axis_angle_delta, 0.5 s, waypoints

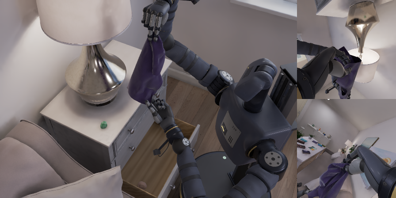R 424 -171 1336, 42 49 -76, 49 58 65, 0, tips 14 36 125, 24 46 124, 6 49 126, -10 43 56, -22 42 51. L 453 -132 1051, 49 -49 72, 24 87 43, 15, tips 15 -32 125, 24 -62 125, 6 -61 126, -10 -40 66, -21 -39 59. Camera 692 661 2007, -19 -63 -75, -96 28 1

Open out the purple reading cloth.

right position: 0.0 0.0 0.0; thumb: 0.6 3.9 -1.9; index: -0.6 -1.6 -0.8; middle: -0.3 -1.8 -1.1; ring: 0.0 0.0 0.0; little: 0.0 0.0 0.0
left position: 0.0 0.0 0.0; gripper: 0.0; thumb: 0.0 -1.0 0.0; index: 0.0 1.0 0.0; middle: 0.0 1.2 0.0; ring: -0.1 0.0 0.0; little: 0.0 0.0 0.0
